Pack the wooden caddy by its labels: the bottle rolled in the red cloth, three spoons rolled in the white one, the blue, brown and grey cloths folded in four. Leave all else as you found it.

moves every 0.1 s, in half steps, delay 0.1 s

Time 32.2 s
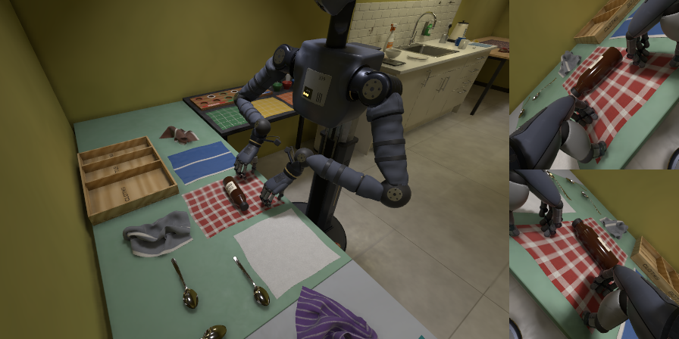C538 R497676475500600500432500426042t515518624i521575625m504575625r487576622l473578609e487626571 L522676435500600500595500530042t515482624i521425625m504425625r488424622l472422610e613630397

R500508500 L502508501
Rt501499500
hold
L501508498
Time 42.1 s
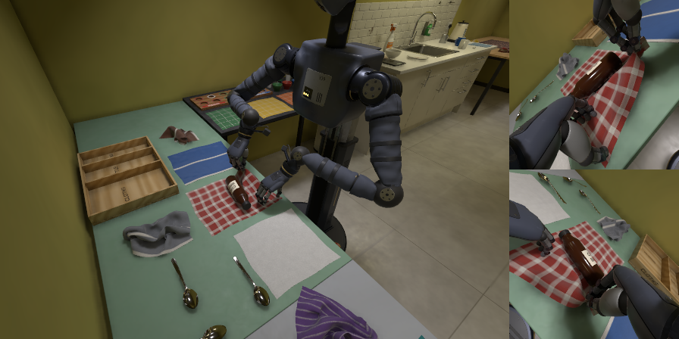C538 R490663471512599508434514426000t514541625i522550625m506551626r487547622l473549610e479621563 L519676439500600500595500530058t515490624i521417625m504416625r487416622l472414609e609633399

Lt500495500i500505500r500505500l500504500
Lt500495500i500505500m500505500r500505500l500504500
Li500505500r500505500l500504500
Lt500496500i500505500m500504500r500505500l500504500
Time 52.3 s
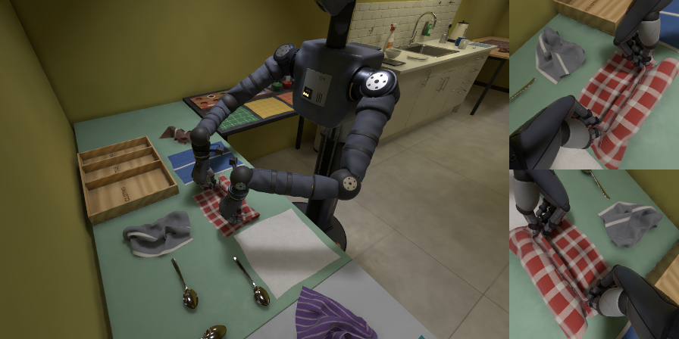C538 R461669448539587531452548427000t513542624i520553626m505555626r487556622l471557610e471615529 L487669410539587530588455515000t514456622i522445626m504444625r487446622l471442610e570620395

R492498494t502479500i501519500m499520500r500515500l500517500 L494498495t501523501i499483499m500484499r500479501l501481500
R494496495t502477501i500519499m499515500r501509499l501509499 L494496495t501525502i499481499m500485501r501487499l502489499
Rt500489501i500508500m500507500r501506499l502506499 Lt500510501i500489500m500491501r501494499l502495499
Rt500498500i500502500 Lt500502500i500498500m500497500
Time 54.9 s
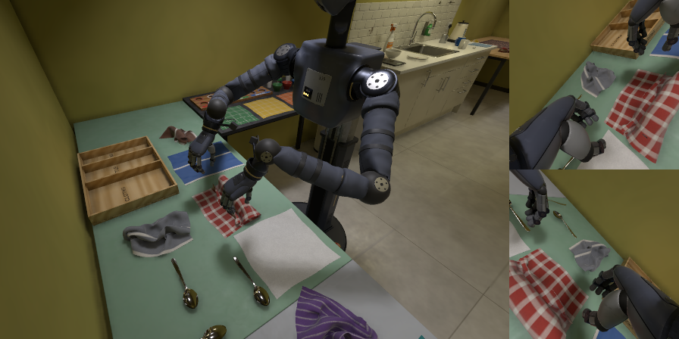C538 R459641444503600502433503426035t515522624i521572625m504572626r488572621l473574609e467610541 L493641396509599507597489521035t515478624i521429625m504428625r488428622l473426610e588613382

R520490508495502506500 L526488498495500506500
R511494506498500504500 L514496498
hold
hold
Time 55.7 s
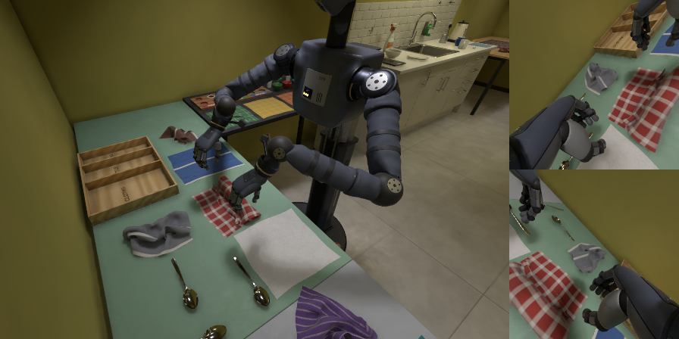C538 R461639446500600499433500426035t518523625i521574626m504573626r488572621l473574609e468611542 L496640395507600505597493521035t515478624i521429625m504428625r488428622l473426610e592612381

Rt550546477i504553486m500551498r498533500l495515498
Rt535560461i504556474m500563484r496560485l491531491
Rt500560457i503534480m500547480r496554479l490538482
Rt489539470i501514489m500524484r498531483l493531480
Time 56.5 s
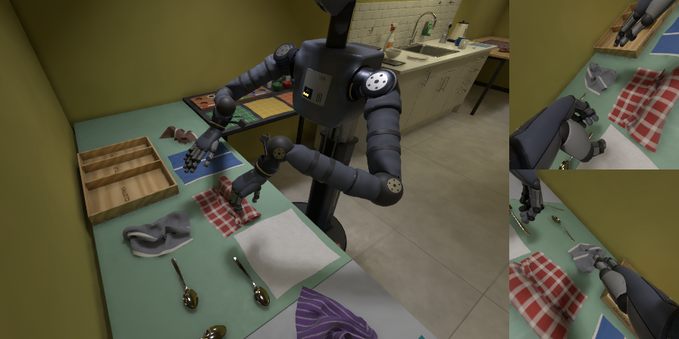C538 R461639445500600499433499426029t556603574i527643597m505652603r482644599l460622586e468611542 L496640395507600505597492521035t515478624i521429625m504428625r488428622l473426610e592612381

R536522505494506508500t499500501r500501498
R556536509488508514500t500501500r500501499
R571546508484512517500r500502498
R573552507484512518500r500502498e539550507
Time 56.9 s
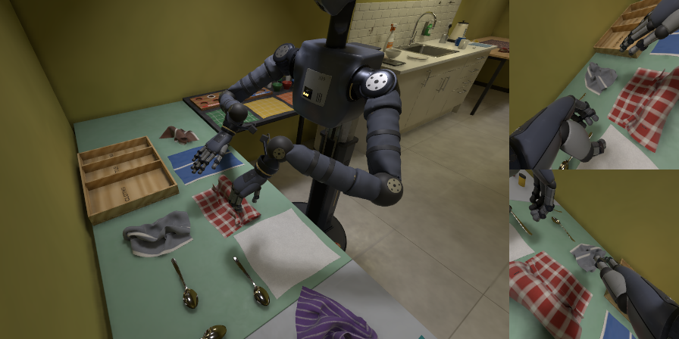C538 R472647447490599491428487432029t556604574i527643597m504653602r483645598l460623585e473619545 L496640395507600505597492521035t515478624i521428625m504428625r488428622l473426610e592612381

R570556505484512518500r500502497e543550504
R564560502484512517500e551552502
R562560498484512517500r500500499e556552497
R557564498486510518500r500499501e555546495
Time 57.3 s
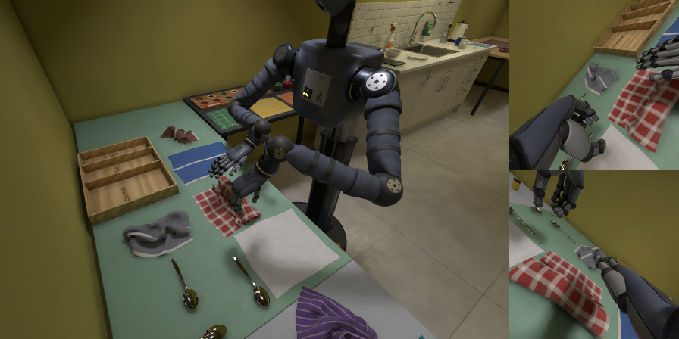C538 R486659447476595481425469441029t555604574i527643597m504653602r482646596l460623585e484630545 L496639395507600505597492521035t515478624i521429625m504428625r488428622l473426610e592612381

R554566496489508517500e553542494
R547564495490506515500r500499501e549536492
R539558495491506513500e542528493
R527544496493504510500
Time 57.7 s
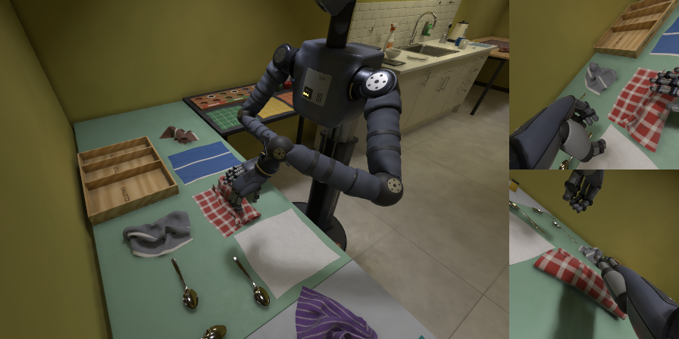C538 R496673446464590475427456448029t555604574i527643597m504653602r483645597l460623585e495638543 L496640395507600505597492521035t515478624i521429625m504428625r488428622l473426610e592612381

R517530498495502506500
R508516497
hold
R500500500
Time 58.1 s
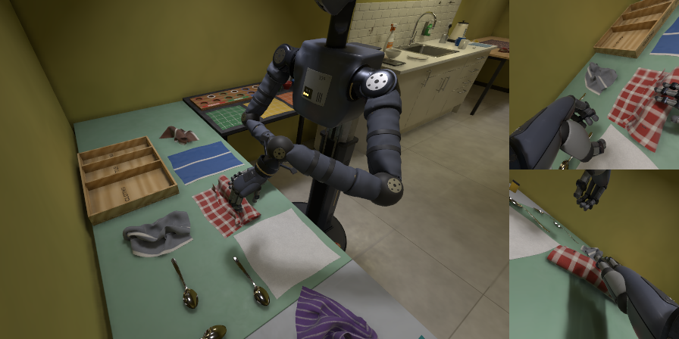C538 R499677445461588473427453450029t555604574i527643597m504653602r483645597l460623585e498640543 L496640395507600505597492521035t515478624i521429625m504428625r488428622l473426610e592612381

hold
R499500502
R495504502
R490508502500502500500
R487510502
R489510503
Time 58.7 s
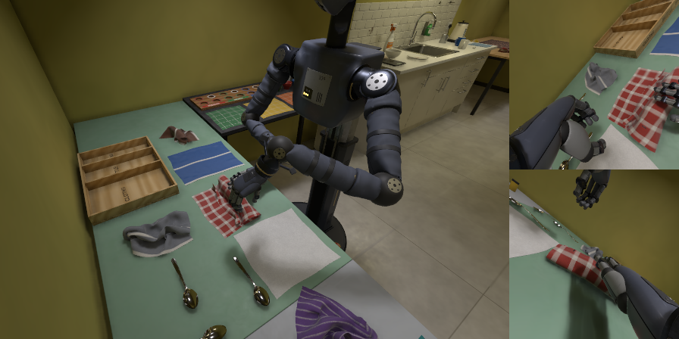C538 R497678445461588473427453451029t555604574i527643597m504653602r483645597l460623585e498640543 L496640395507600505597492521035t515478624i521429625m504428625r488428622l473426610e592612381

R494506503502500501500
hold
hold
hold
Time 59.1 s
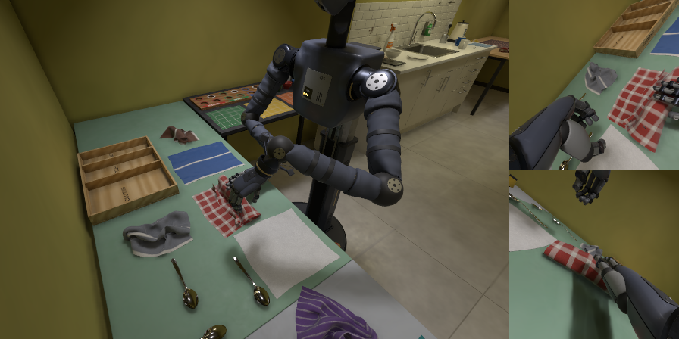C538 R496680446461588474427453450029t555604574i527643597m504653602r483645597l460623585e498639543 L496640395507600505597492521035t515478624i521429625m504428625r488428622l473426610e592612381

hold
R500500500
R500502500
R500506500
R500506500
R500506500
R500506500
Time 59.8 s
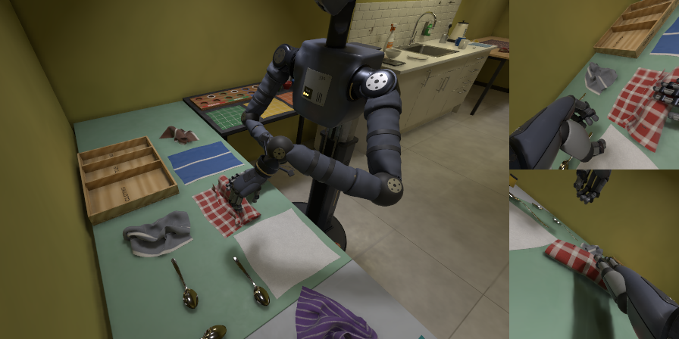C538 R496681446461588474427453450029t555604574i527643597m504653602r483645597l460623585e498640543 L496640395507600505597492521035t515478624i521428625m504428625r488428622l473426610e592612381

R500504500
R500504500
R500504500i500500501
hold
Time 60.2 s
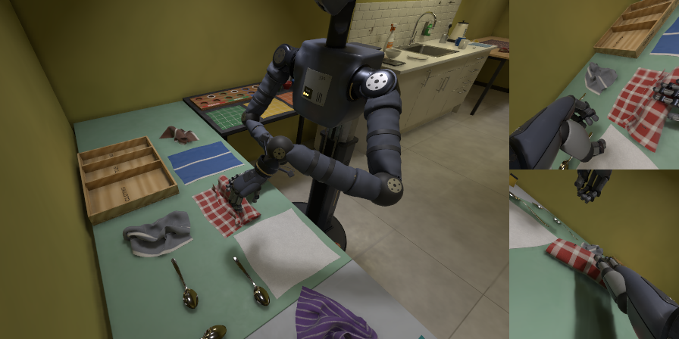C538 R496682446461588474427453450029t555604574i527644595m504653602r483645597l460623585e498640543 L496640395507600505597493521035t515478624i521429625m504428625r488428622l473426610e592612381

hold
Ri500498502
R500502500501500498500r500500501
Ri500498503
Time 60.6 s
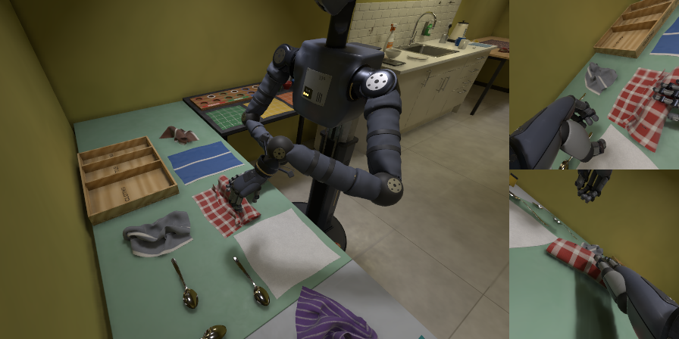C538 R496682446461588474427453450030t555604574i527644596m504653602r483645597l460623585e498640543 L496640395507600505597493521035t515478624i521428625m504428625r488428622l473426610e592612381

hold
hold
R496502498i500496505r499500500
R491502495i499495505
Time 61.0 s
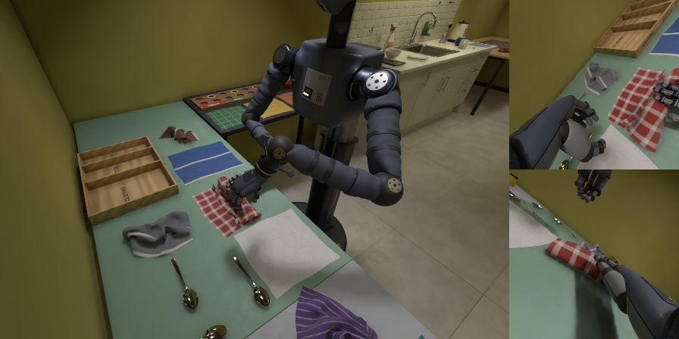C538 R496682445461588474427453450030t555604574i527645596m504653602r482646597l460623585e498640543 L496640395507600505597493521035t515478624i521428625m504428625r488428622l473426610e592612381

R482504491i499495505
R476504485r500501499
R475504483i500498501
R475504483
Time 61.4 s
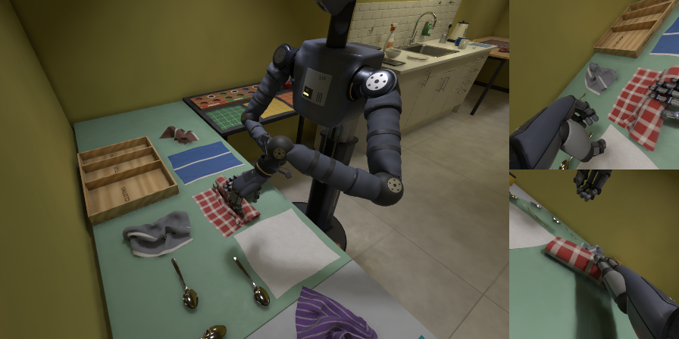C538 R492682443461588474427453450028t555604574i526642598m504653602r482646596l460624584e497639542 L496640395507600505597493521035t515478624i521429625m504428625r488428622l473426610e592612381

R473504482i501500500
R473502482l501499502
R475502483i500501499l501498503
R473504482i500502499l501498503
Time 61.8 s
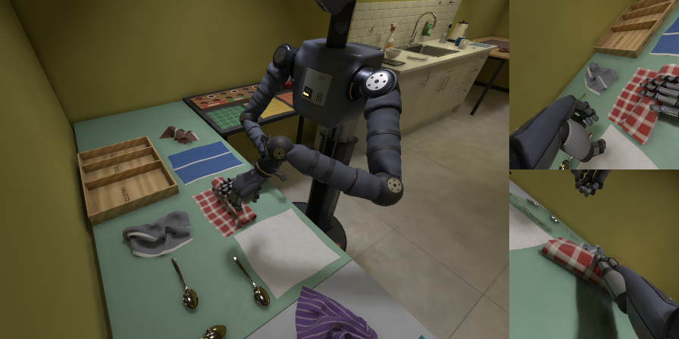C538 R486682439461588474427453450027t555605573i527642598m504653602r482647596l460624584e495638539 L496640395507600505597493521035t515478624i521429625m504428625r488428622l473426610e592612381

R473504483t500498502
R473504483l500499501
R473506483t501498503i500500499
R473506483t502498503i500501498
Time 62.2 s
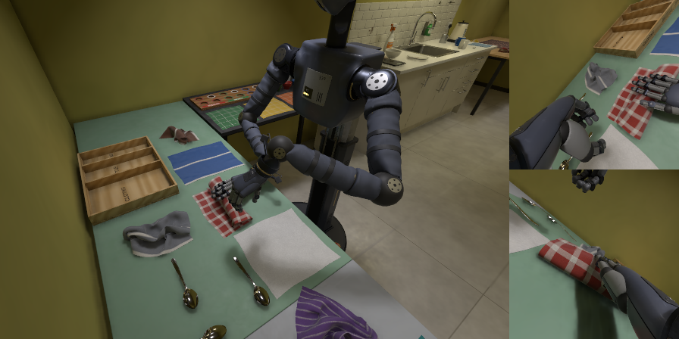C538 R481682435461588473427453451029t555605572i527644597m504653602r482647596l461622586e494637537 L496639395507600505597493521035t515478624i521429625m504428625r488428622l473426610e592612381

R473506483t500498504l500501499
R473506483t501497504i500501498
R475506483t501497505
R475506483t501497505i500502497
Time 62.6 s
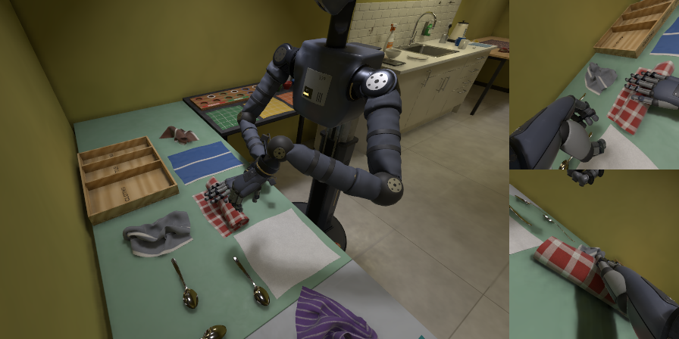C538 R475681431461588473427452451027t554605573i527641600m504653602r482647596l461623585e493636534 L496639396507600505597493521035t515478624i521429625m504428625r488428622l473426610e592612381

R476508485i500502497
R477510488t502497504
R482508491t503497504
R486508493 L498500499
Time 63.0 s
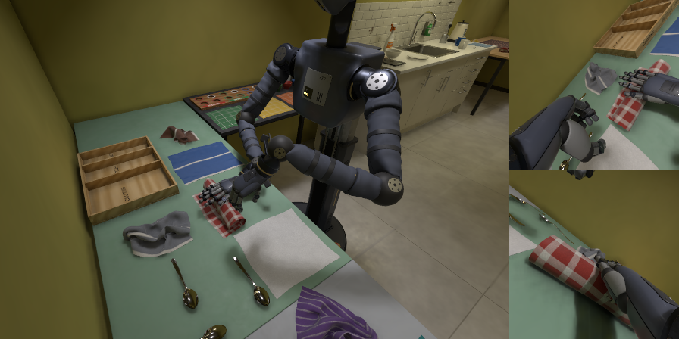C538 R470681428461588473427453451028t554604575i526641600m504653602r482647596l461623585e492635532 L496639396507600505597493521035t515478624i521429625m504428625r488429622l473426610e592612381

Rt503496504
R498510499
Rt504497502
Rt504498501
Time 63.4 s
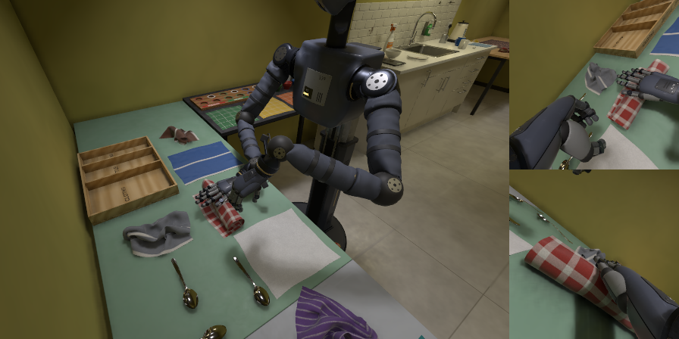C538 R469680427461588473427453451029t554603577i526641601m504653602r482647596l461623585e491635531 L496639396507600505597493521035t515478624i521429625m504428625r488428622l473426610e592612381

hold
Rt503499500
hold
Rt503498501
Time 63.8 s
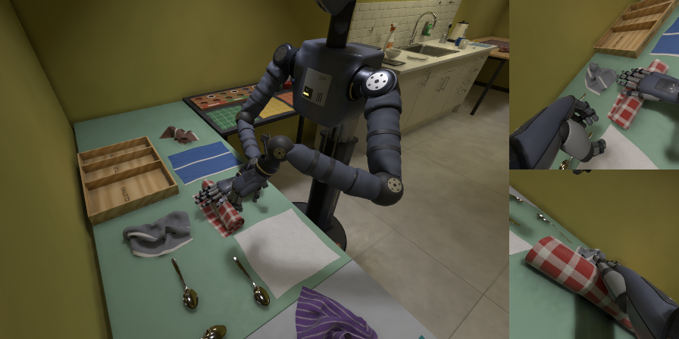C538 R469681427461588473427453451028t556604575i526641601m504653602r482647596l461623585e491635531 L496639396507600505597493521035t515478624i521429625m504428625r488428622l473426610e592612381

R497508496t504498501
R492506494t503498501
R486506488
R479506484
R475506483t501499501
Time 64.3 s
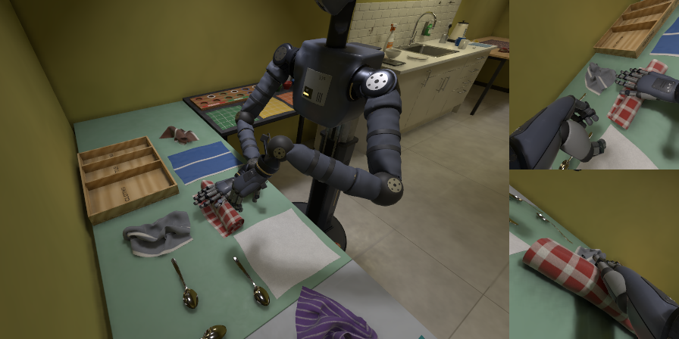C538 R466681425462588473427453451029t558603575i526641601m504653602r482647596l461623585e491634529 L496639396507600505597493521035t515478624i521429625m504428625r488428622l473426610e592612381

R475504483t500499501
R475504483t499500501
R475506483
R474506484t499500500
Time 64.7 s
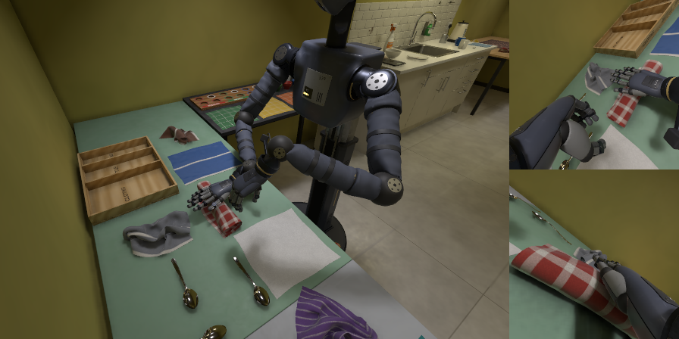C538 R461680421462588473427453451029t557603575i526641601m504653602r482647596l461623585e490633525 L496639396507600505597493521035t515478624i521429625m504428625r488428622l473426610e592612381

R473508486
R474508484t499501500
R475506483
R475506483
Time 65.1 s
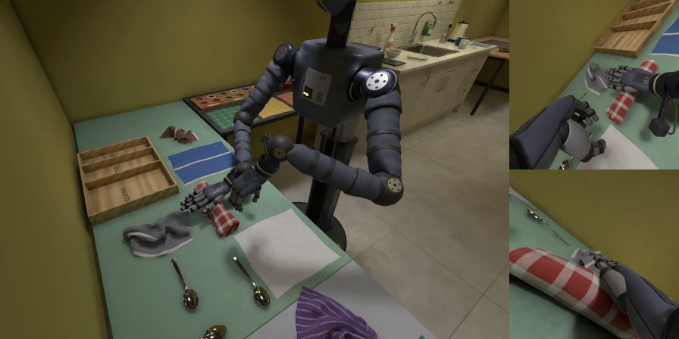C538 R456680418462589474426454450028t555603575i526641601m504653602r482647596l461623585e489631521 L496639396507600505597493521035t515478624i521428625m504428625r488428622l473426610e592612381

R475506483503498504500t500500499
R474504484
R474504484
R475504483t501500500
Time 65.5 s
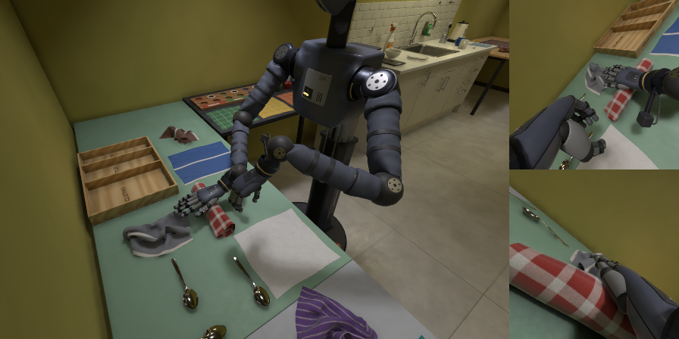C538 R450680414462589474427454449028t555604574i526641601m504653602r482647596l461623585e489629517 L496639396507600505597493521035t515478624i521429625m504428625r488428622l473426610e592612381

R477504483
R477504483
R475504483
R477504483
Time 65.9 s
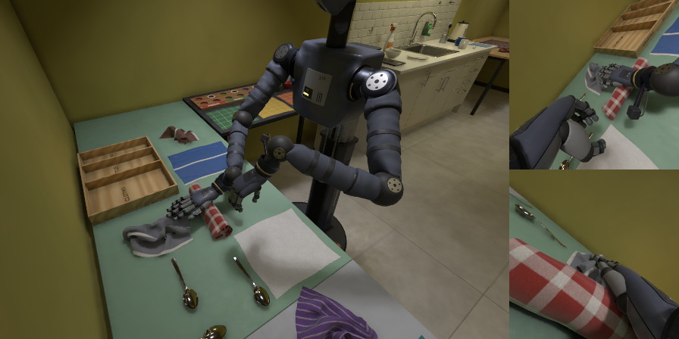C538 R445681410462589474427454449028t556604574i526641601m504653602r482647596l461623585e489627512 L496639396507600505597493521035t515478624i521428625m504428625r488428622l473426610e592612381

R480504487
R487504491
R490502493
hold
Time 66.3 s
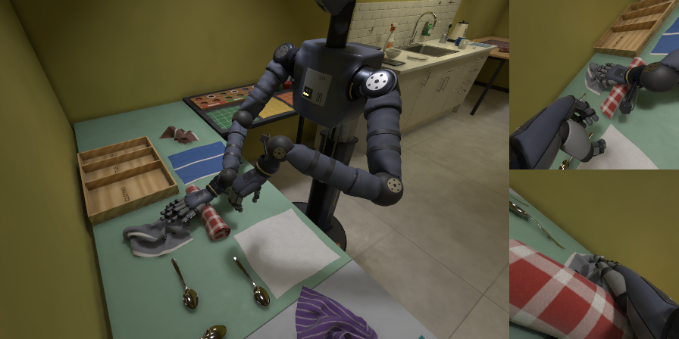C538 R442681407462589475427454449028t556604574i526641601m504653602r482647596l461623585e489625509 L496639395507600505597493521035t515478624i521429625m504428625r488428622l473426610e592612381

hold
hold
R500480500 Lt500504500i500496500m500496500r500495500l500496500
R500458500 Lt500512500i500488500m500488500r500488500l500487500
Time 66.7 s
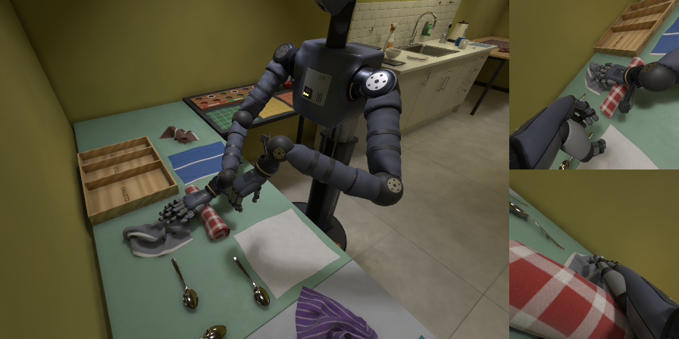C538 R441680407462589475427454449028t556604574i526641601m504653602r482647596l461623585e489625509 L496639395507600505597493521035t515478624i521428625m504428625r488428622l473426610e592612381

R497440501500500500500 L500498500t500520500i500480500m500481500r500485500l500484499
R499434506501498498500 Lt500520500i500480500m500480500r500480499l500484497
R496442521504496497500e465484533 L498498499
R494452537505496496500e463484546 L497498501l500493497
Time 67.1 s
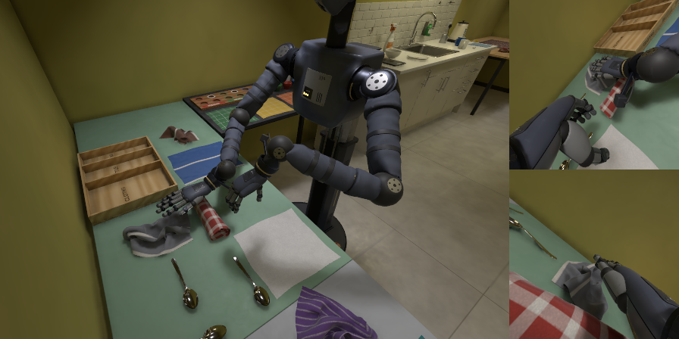C538 R441668408462589475428455448028t556604574i526641600m504653602r482647596l461623585e483623515 L496639395507600505597492521077t515499625i521406626m504407625r487408622l473407608e592612381

R490460558504496493500e462488564 L495498502
R490466576504496493500e463488580 L494498503
R489468591504496493500 L492496503
R488470600505496491500 L492496503l500501501
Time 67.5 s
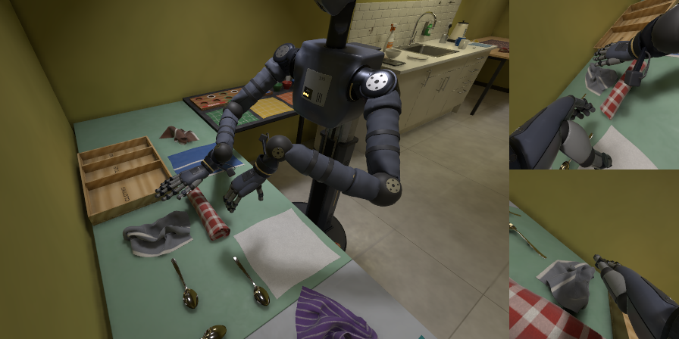C538 R439659422467591476427459445028t556604574i526641600m504653602r482647596l461623585e475620532 L495639396507600505597492521084t515502624i521404625m504404625r487403621l473403606e590612381

R489474603506494492500 L492498503
R491474604505494494500e479466604 L489500503l499500500
R492474602504496493500e483458602 L487500502l500499500
R496474599505496491500 L487498504
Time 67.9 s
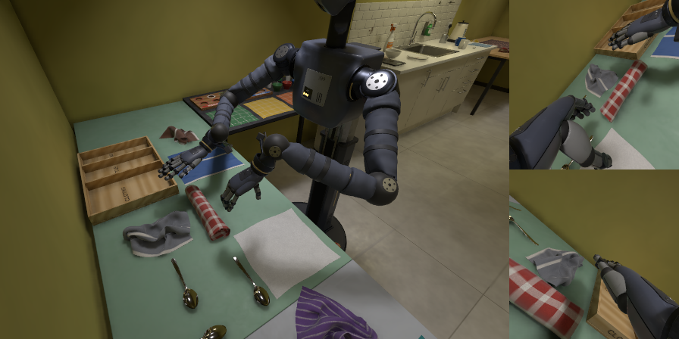C538 R437653445472594478428465440028t556604574i526641600m504653602r482647596l461623585e470613554 L493638396507600505597492521084t515502624i521404625m504404625r487403621l472403606e588612381

R502472591506496492500 L486498506499496502500
R506470584509496491500 L483500507499492502500
R511468587510494489500 L476502512497490501500
R515468592508494489500 L468504517496488503500
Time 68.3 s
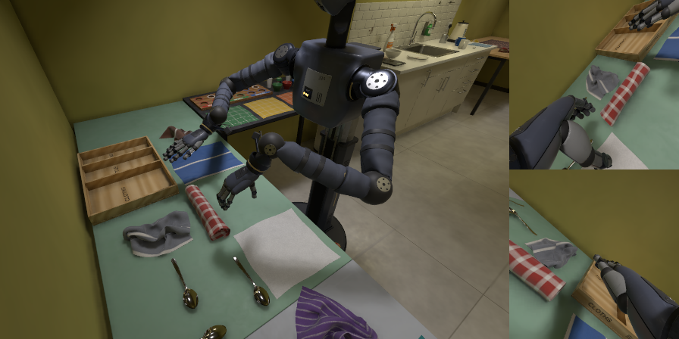C538 R439645468480596483428474436028t556604574i526641600m504653602r482647596l461623585e470603573 L488638398506600504596493526084t515502624i521404625m504404625r487403621l473404606e583613383

R519468593507496490500 L460506524498488504500
R521468594509496491500 L456506529498488504500
R523468593510496489500 L452508531496488503500
R524470592510494489500 L449510532496488503500
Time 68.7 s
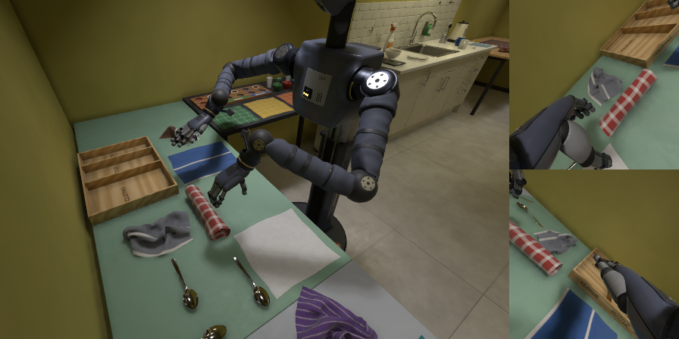C538 R443639486486598488429481432028t556604574i526641600m504653602r482647596l461623585e475588591 L480640403503600503594496534084t515502624i521404625m504404625r488403621l473404606e573615388

R524472587510494489500 L448512534496488503500
R524472580510496489500 L448514534496488503500
R520474569508496489500 L449514532498488504500
R516476560508496489500 L451516533498488504500
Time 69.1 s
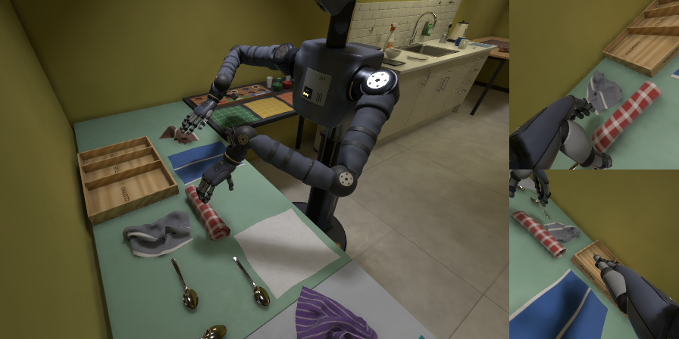C538 R449633505493600495431492428028t556604574i526641600m504653602r482647596l461623585e485572605 L468643410502600501590498543084t515502624i521404625m504404625r488403621l473404606e562616396

R512478547506496492500 L455522531498488504500e458498532
R508480536505496494500 L458530528499490502500
R505484525 L464544522497492501500
R502488517 L470554518499492502500
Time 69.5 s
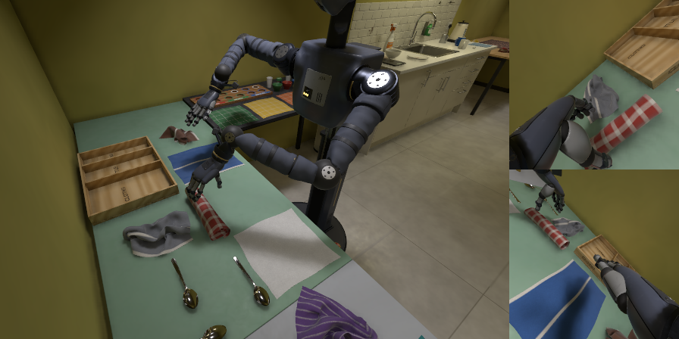C538 R452628515499600499433499426028t556604574i526641600m504653602r482647596l461623585e491563609 L458648417501600501586499550084t515502624i521404625m504404625r488403621l473404606e554617404

R502492510 L479548514
R502494505 L486536509500496500500
L494518503
L499506502
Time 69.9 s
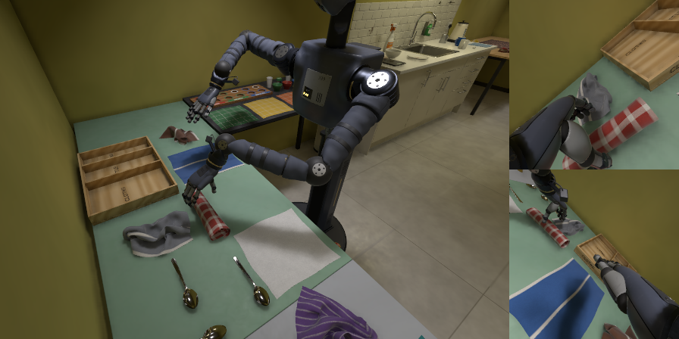C538 R452627517499600499433499426028t556604574i526641600m504653602r482647596l461623585e493561610 L454658420501600500584499554084t515502624i521404625m504404625r488403621l473404606e552618409

hold
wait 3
L501498498
hold
hold
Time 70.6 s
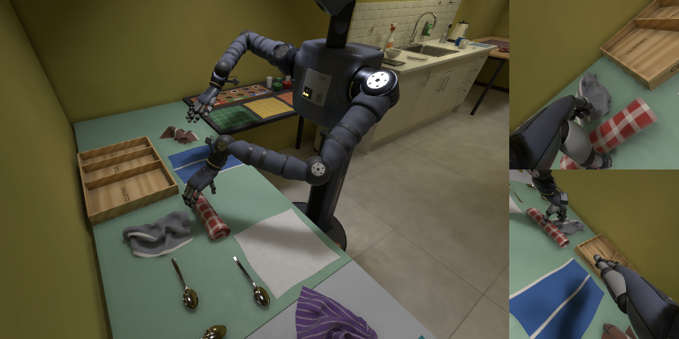C538 R452627517499600499433499426028t556604574i526641600m504653602r482647596l461623585e493562610 L454658420500600500584500554084t515502624i521404625m504404625r488403621l473404606e552619409

hold
Rt503498501i500501499
Rt518481512i498493507m500494507r501498502
Rt521452530i497482516m500483515r502492509l501497504
Rt499425544i496472520m500466520r504477519l505493508
Rt456411539i496473516m500464516r504472519l509487513
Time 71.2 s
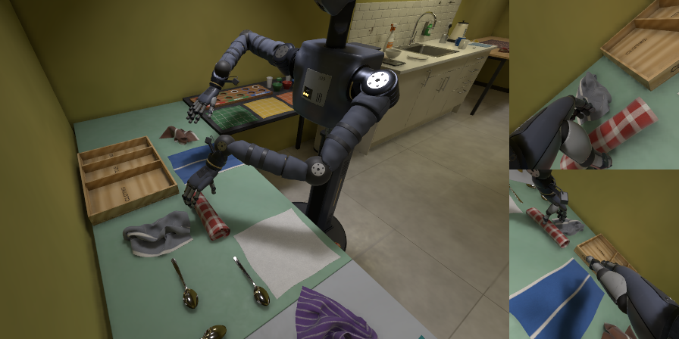C538 R452627517499600499433499426046t576574595i524629612m504641613r483641602l461622587e493562610 L454658419500600500584500554084t515502624i521404625m504404625r488403621l473404606e552619409

Rt445430520i498483508m500475508r503476514l509486512
Rt459458503i499493503m500486502r502483507l506490508
Rt483481497r501489504l503494504
Rt491493498
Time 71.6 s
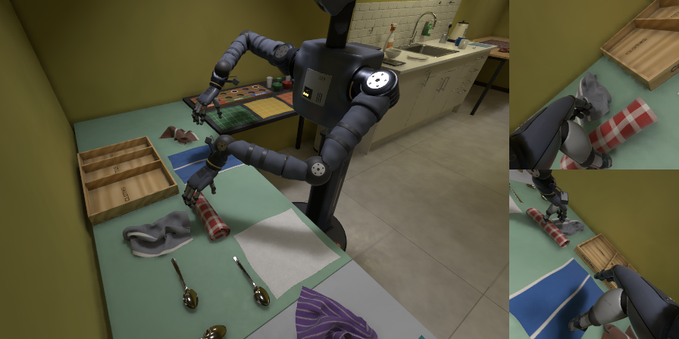C538 R452627517499600499433499426096t522490624i521605625m504607625r487609621l471606601e493562610 L454658419500600500584500554084t515502624i521404625m504404625r488403621l473404606e552619409

Rt494498499l501499501
Lt500497500i500502500m500503500r500503500l500501501
Rt498500500 L500510500t500494500m500502500
L500522500t500498500m500502500
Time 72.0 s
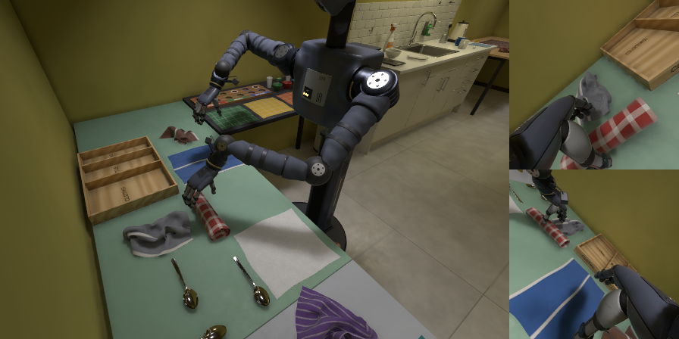C538 R452627517499600499433499426096t516488623i521606624m504607625r487607622l472605602e493562610 L454658419500600500584500554081t515501624i521405625m504405625r488405621l473405607e552619409

L500536500i500501500
L500546500
L502548501499500502500
L502542501
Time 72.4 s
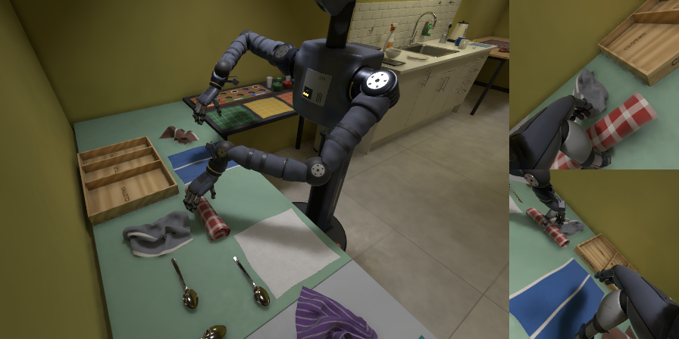C538 R452627517499600499433499426096t515488623i521606624m504607625r487607622l472605602e493562610 L454668419500600500584500554078t515499624i521406625m504406625r488406621l473405607e553622411

L502532501
L500524500
L500512500
hold
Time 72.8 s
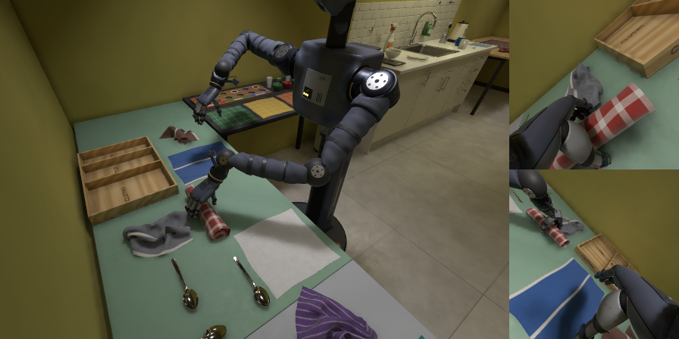C538 R452627517499600499433499426096t515488623i521606624m504607625r487607622l472605602e493562610 L454673420500600500584500554078t515499624i521406625m504406625r488406621l473405607e554623413

hold
L501500498t500497500i500502500m500503500r500504500l500506502
Lt500489500i500511500m500511500r500512500l500517502
Lt500488500i500512500m500512500r500513500l500517502
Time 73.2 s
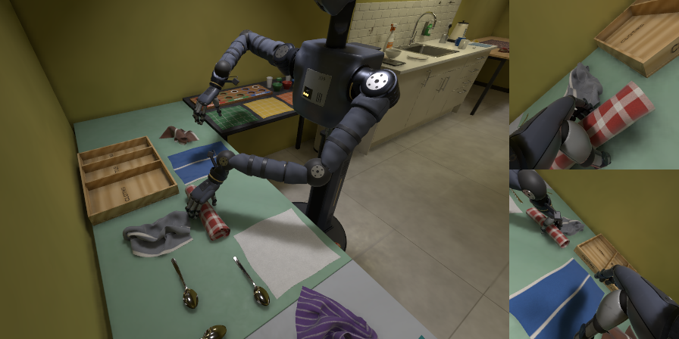C538 R452627517499600499433499426096t515488623i521606624m504607625r487607622l472605602e493562610 L454673420500600500584500554071t515496624i521410626m504410625r488411621l473413609e554623413

Lt500488500i500511500m500512500r500513500l500512500
Lt500489500i500512500m500512500r500512500l500511500
Lt500490500i500512500m500512500r500512500l500510500
Lt499502500i500512500m500512500r500512500l500505500
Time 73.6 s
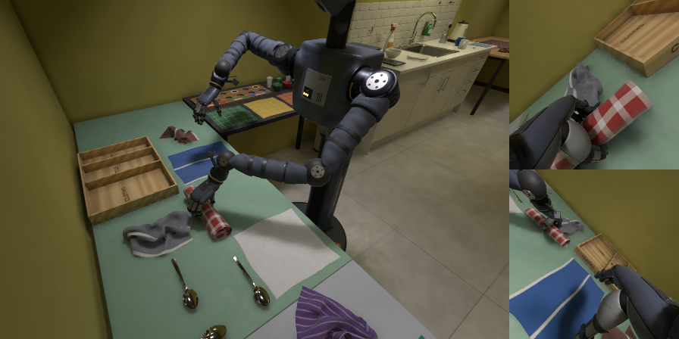C538 R452627517499600499433499426096t515488623i521606624m504607625r487607622l472605602e493562610 L454673420500600500584500554050t517490625i521424626m504426626r487427622l472430609e554623413

Lt499496499i500503499m500501499r500504500l500499500
Lt500479497i500507498m500502498r500503499
Lt501464494i500512497m500504498r500502499l500498500
Lt502460491i499517496m500508498r501505499
